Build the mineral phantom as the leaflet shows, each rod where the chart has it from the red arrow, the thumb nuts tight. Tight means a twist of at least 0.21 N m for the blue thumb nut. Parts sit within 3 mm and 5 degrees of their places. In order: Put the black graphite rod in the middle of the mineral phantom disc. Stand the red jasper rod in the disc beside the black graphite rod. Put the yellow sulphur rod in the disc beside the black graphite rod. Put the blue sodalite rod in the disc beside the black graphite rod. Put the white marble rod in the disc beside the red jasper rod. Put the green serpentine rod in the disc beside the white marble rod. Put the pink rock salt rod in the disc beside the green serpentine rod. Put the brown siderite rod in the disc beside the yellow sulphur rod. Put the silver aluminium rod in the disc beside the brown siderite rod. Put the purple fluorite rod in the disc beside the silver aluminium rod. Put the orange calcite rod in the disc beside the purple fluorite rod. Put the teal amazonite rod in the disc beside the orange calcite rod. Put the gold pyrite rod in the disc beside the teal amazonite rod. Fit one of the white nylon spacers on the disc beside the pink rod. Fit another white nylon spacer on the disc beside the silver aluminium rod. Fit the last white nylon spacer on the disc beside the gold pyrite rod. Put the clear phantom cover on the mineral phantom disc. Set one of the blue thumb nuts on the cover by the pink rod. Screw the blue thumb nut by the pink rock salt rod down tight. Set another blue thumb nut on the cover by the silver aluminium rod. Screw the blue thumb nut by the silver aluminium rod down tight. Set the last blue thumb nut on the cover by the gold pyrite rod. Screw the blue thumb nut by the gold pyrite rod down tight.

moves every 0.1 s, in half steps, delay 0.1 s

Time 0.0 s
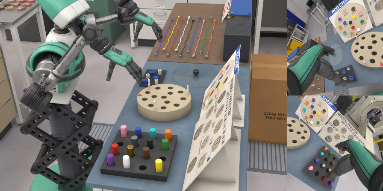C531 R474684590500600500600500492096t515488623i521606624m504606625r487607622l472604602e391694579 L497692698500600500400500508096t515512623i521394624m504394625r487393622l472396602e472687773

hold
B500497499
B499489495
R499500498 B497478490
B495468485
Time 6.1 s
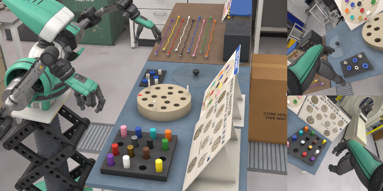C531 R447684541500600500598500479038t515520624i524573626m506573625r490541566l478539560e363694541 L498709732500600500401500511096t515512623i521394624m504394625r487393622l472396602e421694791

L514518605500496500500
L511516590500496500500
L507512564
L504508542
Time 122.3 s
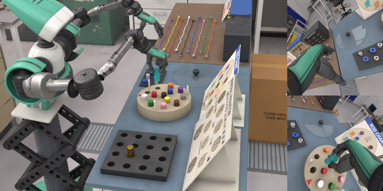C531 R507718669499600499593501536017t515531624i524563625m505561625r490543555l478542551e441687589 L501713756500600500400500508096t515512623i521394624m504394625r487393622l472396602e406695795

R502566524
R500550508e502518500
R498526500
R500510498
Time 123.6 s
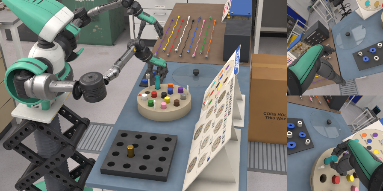C531 R507733677499600500592501539017t515531624i524563625m505561625r490543555l478542551e443693593 L501713756500600500400500508096t515512623i521394624m504394625r487393622l472396602e406696795

R500528500
R502536500t501512497i499493498m500495498
R500538498t500504499i500498499m500498499
R500534498t500499500i500501500m500501500
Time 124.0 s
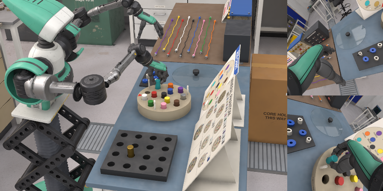C531 R508739677499600500592501539017t515530624i524563625m505561625r490543555l478542551e443696592 L501713756500600500400500508096t515512623i521394624m504394625r487393622l472396602e406696795

R500518500t500499500i500502500
R500506500t500498500i500502500m500502500
Rt500498500i500502500m500502500
Rt500497500i500503500m500504500
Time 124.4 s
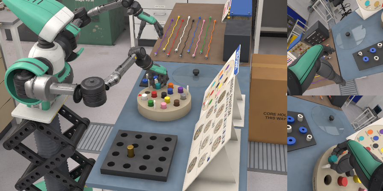C531 R508743677499600500592501539022t515528624i524566625m505563625r490543555l478542551e443698592 L501713756500600500400500508096t515512623i521394624m504394625r487393622l472396602e406696795

Ri500502500
hold
R500490500t500499500i500501500m500503500r500498504l500499504
R500474500t500499500l500499503
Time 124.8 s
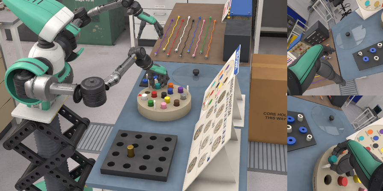C531 R507743677499600500592501539027t515525624i524568625m505567625r490543556l478542551e443698592 L501713756500600500400500508096t515512623i521394624m504394625r487393622l472396602e406696795

R499448496i500502500m501502500r500498507l501498506e500470500
R497418486t500499500l500500503
R489414463500504498500t500499501m501501501r500500502l500500503
R480440433500510500500r500500502l500500502
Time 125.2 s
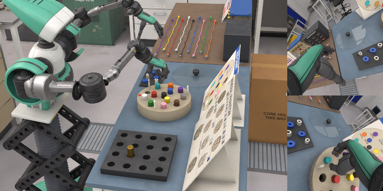C531 R507731675499600500592500539030t515525624i524570625m506569625r490541563l478540556e443694592 L501713756500600500400500508096t515512623i521394624m504394625r487393622l472396602e406696795

R471472404500514500500t500499500m500501500r500500502
R468488390500516502500e455496412
R467496386500516502500t500499500i500501501m500501500r500500502l500500501e449500413
R471500386499516502500e444500419
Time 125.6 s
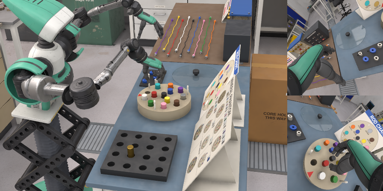C531 R502725656500600501595500530032t515524624i524570625m506570625r490541564l478540558e437691578 L501713756500600500400500508096t515512623i521394624m504394625r487393622l472396602e406696795

R471506386498516500500r500499501e438510420
R469506386498516500500l501499501e433510425
R465508387500516502500t500499500m500501500e426508429
R467502386500516502500
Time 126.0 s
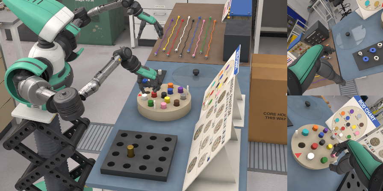C531 R496726634500600500598500519033t514523625i524571626m507571625r490540566l478539559e424692562 L501713756500600500400500508096t515512623i521394624m504394625r487393622l472396602e406696795

R469500384499516502500i500501500
R469500384499516502500
R471500384498516500500
R468500382500516500500
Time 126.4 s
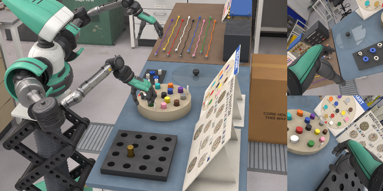C531 R489726611500600500600500508035t514522625i524572626m507572625r490540566l479539560e408694550 L501713756500600500400500508096t515512623i521394624m504394625r487393622l472396602e406695795

R468500382500516500500t501499500m500501500
R467500385500516502500
R470500388499516502500i500501500
R470500388499516502500
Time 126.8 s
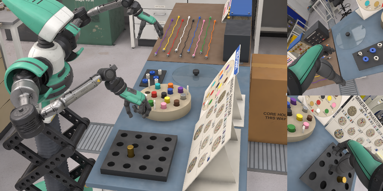C531 R483726588500600501600500497036t515521625i524572626m507573626r490540566l479539560e391696543 L501713756500600500400500508096t515512623i521394624m504394625r487393622l472396602e406695795

R473502393498516500500
R475506403500516500500
R480522423500514500500
R484546442
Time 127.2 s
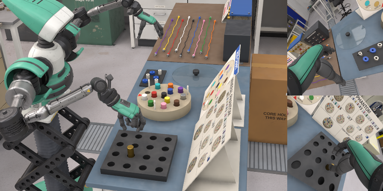C531 R478727567500600500599500486037t515521625i524573626m507573626r490540566l479539560e377696541 L501713756500600500400500508096t515512623i521394624m504394625r487393622l472396602e406695795

R489556463
R495546481
R499526494
hold
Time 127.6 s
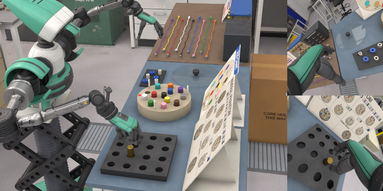C531 R476736560499600500599501484037t515521625i524573626m507573626r490540566l479539560e371698541 L501713756500600500400500508096t515512623i521394624m504394625r487393622l472396602e406695795

hold
hold
R500508502
R500518502t500501500i500498500m500499500
R499528502
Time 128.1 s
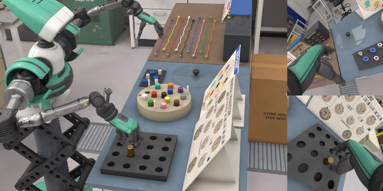C531 R476737560499600500599501484037t515521625i524573626m507573626r490540566l479539560e370698541 L501713756500600500400500508096t515512623i521394624m504394625r487393622l472396602e406695795

R500528502t500504500i500496500m500497500
R500524500t500509500i500493500m500492500
R500518500t500505500i500493500m500494500
Rt500505500i500493500m500494500
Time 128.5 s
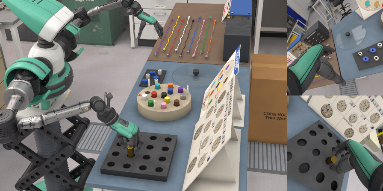C531 R476743561499600500599501484029t515525625i524569626m507569626r490540566l479539560e370698541 L501713756500600500400500508096t515512623i521394624m504394625r487393622l472396602e406695795

Rt500501499i499498499m500499499
Rt500510497i499495498m500495498r500500499l500500499
Rt501518494i498491497m499491496r500500497l500500497
Rt502523492i498488496m499489495l501500497
